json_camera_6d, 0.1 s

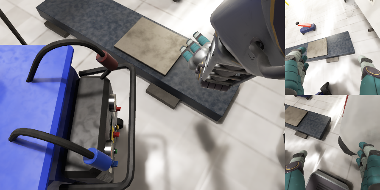R 804 245 785, 9 -15 98, 98 21 -6, 202, tips 0 -119 232, 37 116 235, 0 116 235, -37 116 235. L 279 -137 817, 27 -25 93, 72 70 -3, 202, tips 0 120 232, 37 -117 234, 0 -117 234, -37 -117 234. Camera 1598, 0 -45 -89
{"right": {"position": [0.804, 0.245, 0.785], "rotation": [0.196, -0.966, -0.170, 0.976, 0.208, -0.059], "gripper": 0.202, "thumb": [0.000, -0.119, 0.232], "index": [0.037, 0.116, 0.235], "middle": [0.000, 0.116, 0.235], "ring": [-0.037, 0.116, 0.235]}, "left": {"position": [0.279, -0.137, 0.817], "rotation": [0.643, -0.673, -0.365, 0.716, 0.698, -0.025], "gripper": 0.202, "thumb": [0.000, 0.120, 0.232], "index": [0.037, -0.117, 0.234], "middle": [0.000, -0.117, 0.234], "ring": [-0.037, -0.117, 0.234]}}

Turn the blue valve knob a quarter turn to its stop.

{"right": {"position": [0.804, 0.252, 0.798], "rotation": [0.197, -0.965, -0.172, 0.976, 0.209, -0.059], "gripper": 0.202, "thumb": [0.000, -0.119, 0.232], "index": [0.037, 0.116, 0.235], "middle": [0.000, 0.116, 0.235], "ring": [-0.037, 0.116, 0.235]}, "left": {"position": [0.279, -0.131, 0.830], "rotation": [0.643, -0.673, -0.366, 0.716, 0.698, -0.023], "gripper": 0.202, "thumb": [0.000, 0.120, 0.232], "index": [0.037, -0.117, 0.234], "middle": [0.000, -0.117, 0.234], "ring": [-0.037, -0.117, 0.234]}}
